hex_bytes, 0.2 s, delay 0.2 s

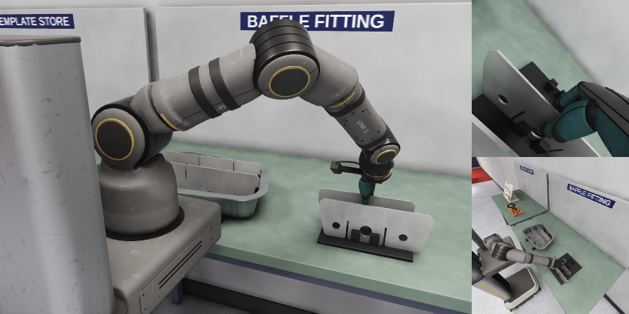R 301 419 818, 0 100 0, 38 0 93, 0, tips 13 32 105, 21 42 105, 5 42 105. Base. Camera 483, 0 34 94, 100 0 0

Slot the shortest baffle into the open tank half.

7FB800772800800800FFF800800800800800800800800800800800800
